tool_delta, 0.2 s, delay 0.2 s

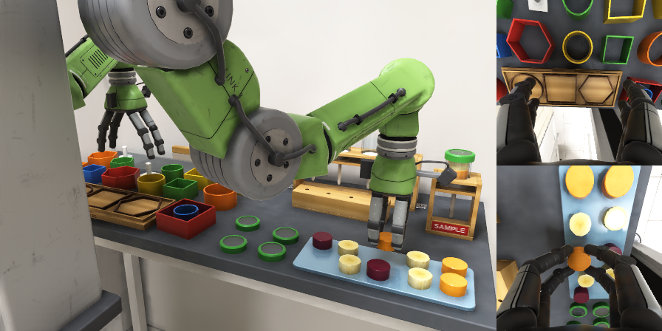R 233 338 617, 0 100 0, -44 0 -90, 15, tips 19 -16 146, 18 15 146, -18 14 145, -18 -15 146. L -282 249 907, 0 100 0, 90 0 -44, 126, tips 18 74 147, 18 -74 147, -18 -74 147, -18 74 147. Base. Camera 387, -1 31 95, 100 2 0

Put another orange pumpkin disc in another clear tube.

R479466443500500500486t500504499i500493498m500497499r500504499 L500500500500500500500 B500500500
